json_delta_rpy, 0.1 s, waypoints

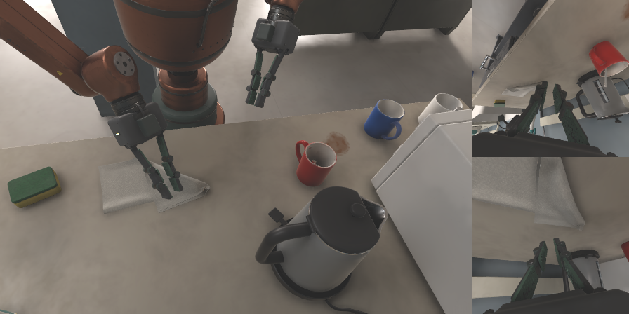R 412 -535 78, 62 -22 -76, 15 98 -16, 20. L 455 -241 151, 15 -65 -74, 94 -14 31, 17. Camera 675 -750 643, -27 53 -81, 84 54 8

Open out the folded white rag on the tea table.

{"right": {"position": {"x": -16.3, "y": -16.8, "z": -33.2}, "rotation": {"roll": 7.2, "pitch": -10.8, "yaw": -5.5}}, "left": {"position": {"x": 0.5, "y": 0.5, "z": -0.2}, "rotation": {"roll": 0.0, "pitch": 0.0, "yaw": 0.1}}}
